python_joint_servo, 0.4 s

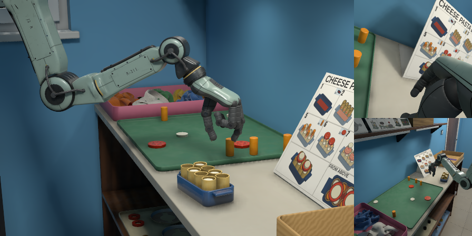R joints 55 11 105 -3 -78 3, 412 -457 106, 0 -2 -100, 52 -85 2, 21, tips 20 28 148, 20 85 150, 8 52 89, -13 48 80. Torso joints 755. Base. Camera -686 -1455 501, 66 71 -23, 73 -68 -2
arm.servo_j([0.959, 0.191, 1.836, -0.048, -1.368, 0.056])
arm.gripper.move(0.021)
arm.move_thumb(0.020, 0.028, 0.148)
arm.move_index(0.020, 0.085, 0.150)
arm.move_middle(0.008, 0.052, 0.089)
arm.move_ring(-0.013, 0.048, 0.080)
torso.move(0.755)
base.move(0.000, 0.000, 0.000)

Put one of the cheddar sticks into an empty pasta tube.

arm.servo_j([0.792, 0.208, 1.808, -0.128, -1.372, 0.194])
arm.move_thumb(0.020, 0.027, 0.148)
arm.move_index(0.020, 0.085, 0.149)
